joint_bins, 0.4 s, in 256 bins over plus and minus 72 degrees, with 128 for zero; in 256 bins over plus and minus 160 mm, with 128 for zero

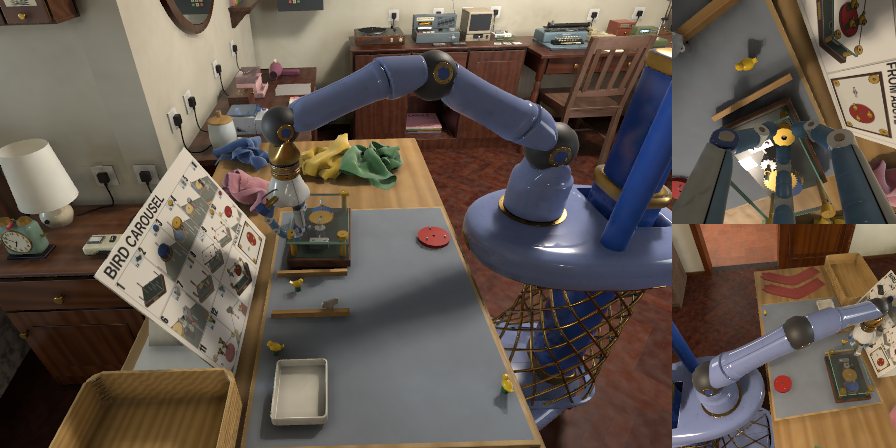R joints 1 54 26 56 -22 74 79, 656 114 101, 0 0 -100, 53 -85 0, 19, tips 0 -17 146, 15 9 146, -15 9 146. Torso joints 515. Base. Camera 556 849 648, 0 -81 -58, -100 2 -3

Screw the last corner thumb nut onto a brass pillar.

123 127 116 127 138 128 203 6 128 128 128 128 128 128 128 128 128 127 128 128 128
